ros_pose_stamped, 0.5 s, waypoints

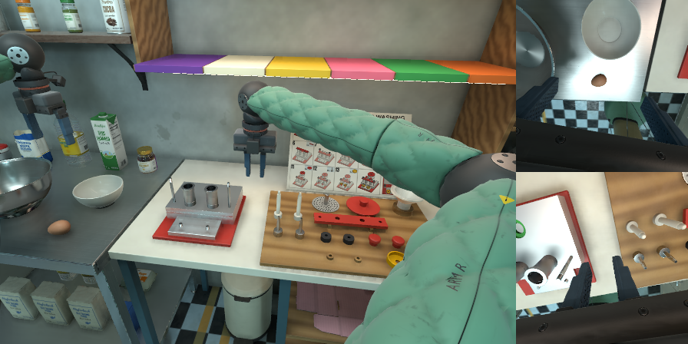R 840 -66 173, 0 0 -100, 18 -98 0, 29. L 674 458 270, 0 0 -100, 0 -100 0, 110. Base. Camera 202 -290 551, 83 28 -49, 32 -95 1
right_pose: {position: {x: 0.8397, y: -0.0661, z: 0.1725}, orientation: {x: -0.996, y: -0.092, z: 0.000, w: 0.001}}
right_gripper: {position: 0.0287}
left_pose: {position: {x: 0.6738, y: 0.4581, z: 0.2704}, orientation: {x: -1.000, y: 0.000, z: 0.001, w: 0.000}}
left_gripper: {position: 0.1100}
base: {forward: 0.0000, left: 0.0000, turn_left: 0.000}

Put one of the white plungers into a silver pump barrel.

right_pose: {position: {x: 0.8597, y: -0.1307, z: 0.1408}, orientation: {x: -0.996, y: -0.092, z: 0.000, w: 0.000}}
left_pose: {position: {x: 0.6739, y: 0.4580, z: 0.2703}, orientation: {x: -1.000, y: 0.000, z: 0.001, w: 0.000}}
base: {forward: 0.0000, left: -0.0001, turn_left: 0.000}
